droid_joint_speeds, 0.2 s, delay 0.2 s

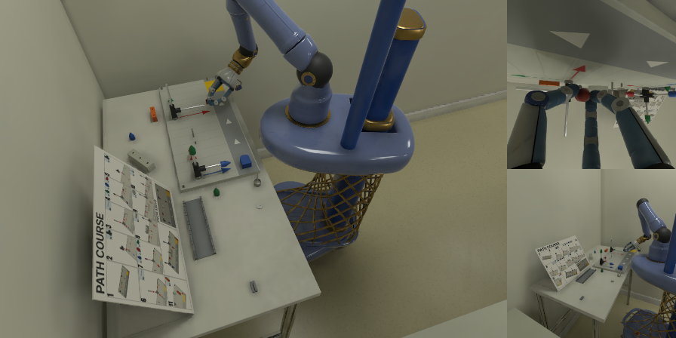R joints 25 47 -29 126 88 76 129, 431 -132 72, 59 57 -58, -41 82 39, 9, tips 0 -29 146, 4 2 147, -4 2 147. Torso joints 563. Base. Camera 207 883 868, 4 -64 -77, -100 -4 -1

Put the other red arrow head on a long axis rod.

[0.02, 0.06, 0.03, -0.02, 0.03, 0.00, -0.05, 0.93, 0.000, 0.000, 0.000, 0.000, 0.000, 0.000, 0.000, 0.000, 0.000, 0.000, 0.000, 0.000, 0.00]
